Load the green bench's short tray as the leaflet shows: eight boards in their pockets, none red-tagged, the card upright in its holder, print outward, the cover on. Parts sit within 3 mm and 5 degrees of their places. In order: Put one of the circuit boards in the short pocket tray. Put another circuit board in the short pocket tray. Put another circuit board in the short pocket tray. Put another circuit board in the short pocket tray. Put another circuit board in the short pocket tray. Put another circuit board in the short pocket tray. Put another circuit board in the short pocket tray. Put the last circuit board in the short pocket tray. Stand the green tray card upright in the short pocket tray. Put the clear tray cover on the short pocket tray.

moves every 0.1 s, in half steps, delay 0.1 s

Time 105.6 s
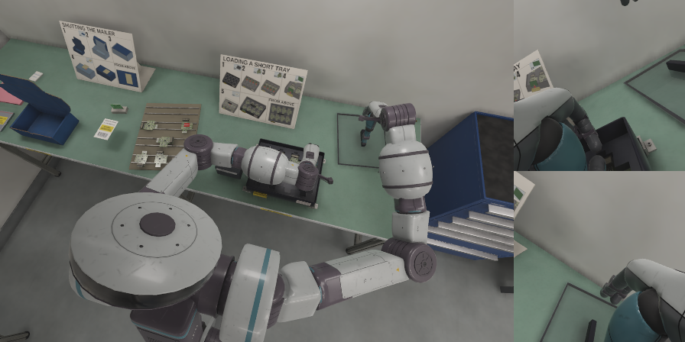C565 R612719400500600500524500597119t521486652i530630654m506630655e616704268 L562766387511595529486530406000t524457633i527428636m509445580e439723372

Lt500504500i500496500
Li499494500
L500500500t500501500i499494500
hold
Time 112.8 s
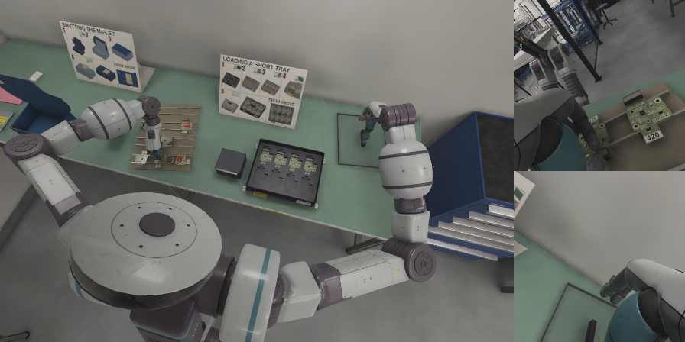C565 R612719400500600500524500597119t521486652i530630654m506630655e616704268 L375773399500600500490500600000t524456633i527428636m509446593e310683348

Lt500500499i500501499m500500499
Lt500498498i500502498m500500496
hold
Lt501495498i501504498m500500496
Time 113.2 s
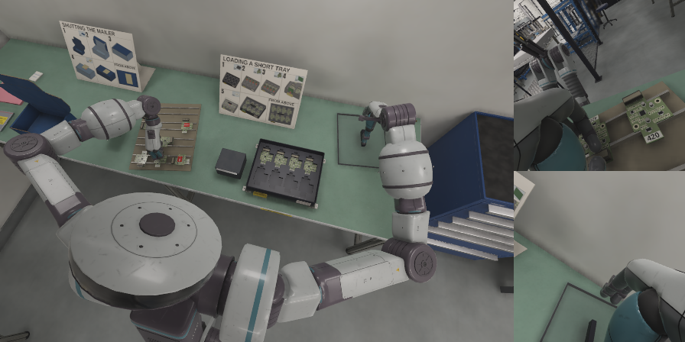C565 R612719400500600500524500597119t521486652i530630654m506630655e616704268 L375773399500600500490500600000t524457633i527429636m509446590e310682348

Lm500500496
Lm500500496
Lm500500496
hold
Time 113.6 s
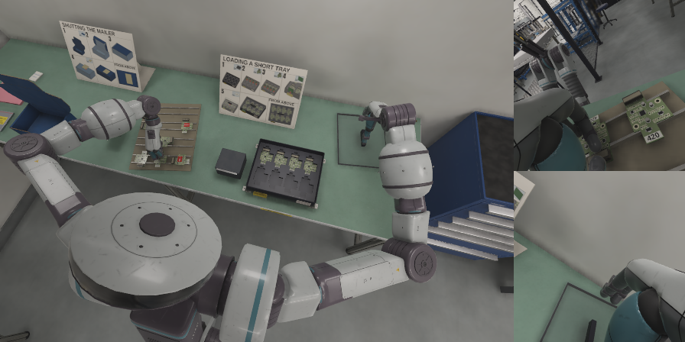C565 R612719400500600500524500597119t521486652i530630654m506630655e616704268 L375773399500600500490500600000t524457633i528429636m509446585e310683348

L500498500m500500496
L500494500
L500486500
L500478500
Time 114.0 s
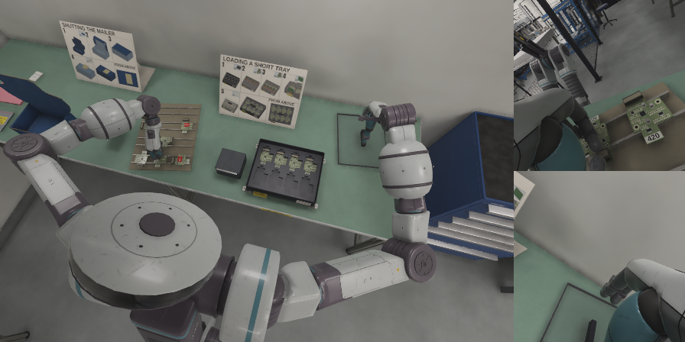C565 R612719400500600500524500597119t521486652i530630654m506630655e616704268 L375772399500600500490500600000t524457633i528429636m509446581e310682348

L502460499e497484497
L506442498500502500500e493476494
L514420497502504499500e493472494
L526410495502504499500e497474497
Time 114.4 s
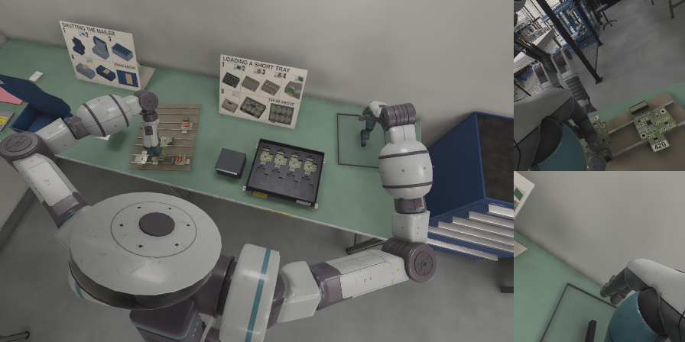C565 R612719400500600500524500597119t521486652i530630654m506630655e616704268 L376763398500600501491499600000t524457633i528429636m509446581e309679347

L550414490502506499500e508476510
L575432485502506499500e522480524
L602462477502508499500e542488544
L623480476502508499500e554490555
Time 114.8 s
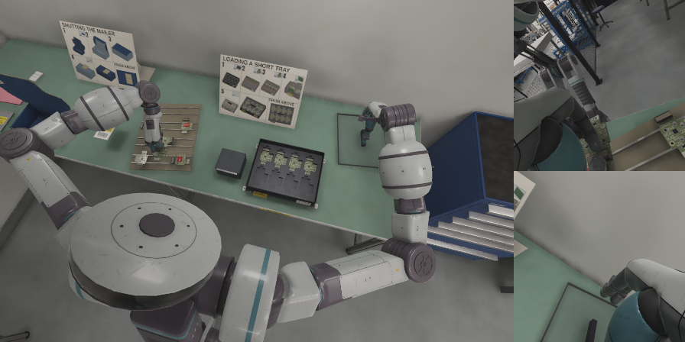C565 R612719400500600500524500597119t521486652i530630654m506630655e616704268 L388747396501600503494497600000t524457633i528429636m509446581e310675348

L634500470502508499500e566496563
L638500471504506499500e573498565
L638502471504506499500e579500565
L636500471503508497500e587500564
